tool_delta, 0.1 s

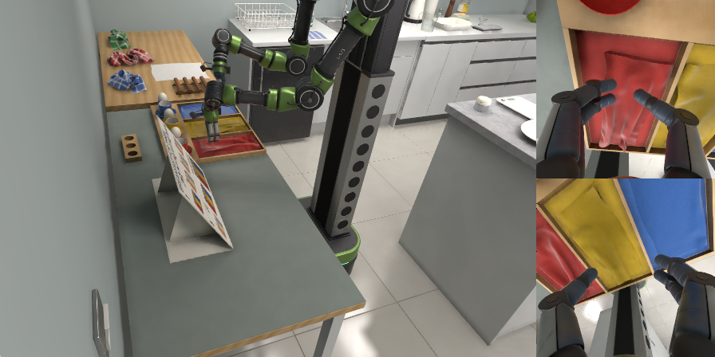R -159 733 1597, 0 100 0, 0 0 100, 79, tips 0 -49 146, 12 47 147, -12 47 147. L -171 823 1367, 1 100 -2, -37 2 93, 23, tips 0 20 141, 12 -20 143, -12 -21 143. Base. Camera 1685, 5 60 80, 100 -8 0

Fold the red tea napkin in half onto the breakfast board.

R500500500500500500501t500500500m500500500 L466499484500500500520t500512504i500490503m500491503 B500500500
